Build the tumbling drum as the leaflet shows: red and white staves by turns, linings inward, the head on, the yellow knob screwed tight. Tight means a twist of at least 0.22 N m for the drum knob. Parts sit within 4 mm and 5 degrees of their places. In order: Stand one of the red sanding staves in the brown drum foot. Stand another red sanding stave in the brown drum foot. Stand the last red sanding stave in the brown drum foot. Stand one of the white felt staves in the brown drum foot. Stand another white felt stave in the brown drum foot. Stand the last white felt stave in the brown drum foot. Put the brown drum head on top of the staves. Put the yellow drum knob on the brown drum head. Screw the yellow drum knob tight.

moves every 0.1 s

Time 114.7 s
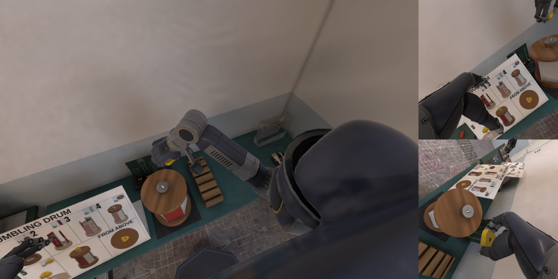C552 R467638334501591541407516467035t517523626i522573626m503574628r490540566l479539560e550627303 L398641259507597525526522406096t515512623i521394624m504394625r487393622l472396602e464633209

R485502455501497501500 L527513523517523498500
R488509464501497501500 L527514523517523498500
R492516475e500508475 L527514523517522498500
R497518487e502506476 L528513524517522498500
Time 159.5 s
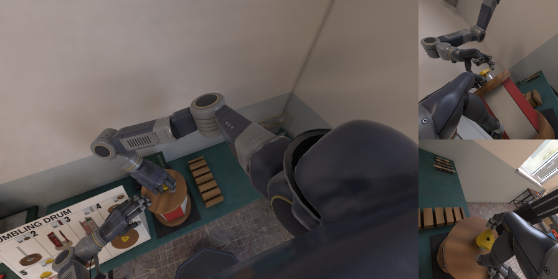C552 R460652319501600499592499461070t515504624i524589625m507589625r490541566l479540559e505582336 L441673299558559556457580459096t515512623i521395624m504394625r488393622l472396602e450634219

hold
R500500499t500508500i500492500m500493500
R500501499501501500500t500513500i500487500m500488500
Rt500513500i500487500m500488500
R500500500500502501500t500511500i500488500m500488500
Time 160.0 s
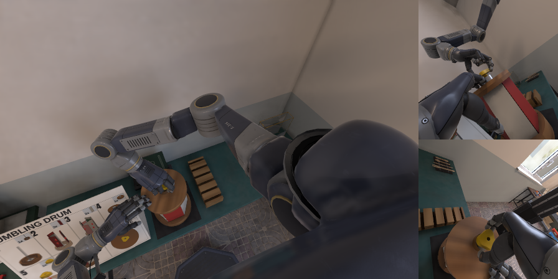C552 R460652319501600500592500460048t515515624i524578625m507579625r490541566l479540559e505582336 L441673299558559556457580459096t515512623i521395624m504394625r488393622l472396602e450633219

R500500500500503501500t500510500i500488500m500488500
R500500500500506500500t500509500i500501500m500495500e501498501
R499500500500517500500t500500499i499499499m500499499 Li500514504
R499501500500530501500t501505499i499497499m499498498r500500499l500500499 Lm500508502
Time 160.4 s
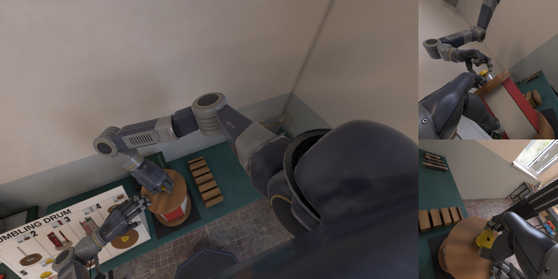C552 R460653319500600500585500448040t515520625i525576626m507575626r490541566l479540559e506583337 L441673299558559556457580459096t515512623i521395624m504394625r488393622l472396602e450634220

R500501500500542501500t502509498i498491499m499493498r500500497l500500497e527511509 Li500514503
R500500499500550500500t501511498i499490499m499492498
R500500500500553500500t501512498i498489498m500492498r500500497e543516508
R500500500500553501500r500500497l501501498 Lm500509501
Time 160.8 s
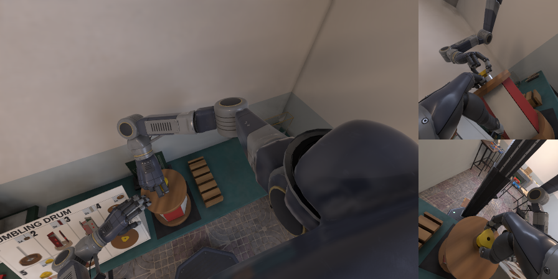C552 R460653319501600500529500404037t515521624i525575626m506572625r490540563l479540557e522588340 L441673299558559556457580459096t515512623i521395624m504393626r488393622l472396602e450634219

R500500500500553501500t501512498i498489498l501501498e553517501 Li499515504
R499500500500553501500r500500497l501501498
R500500501501553500500r500500497l500500498
R500500501501553500500e549514487 Li500514503
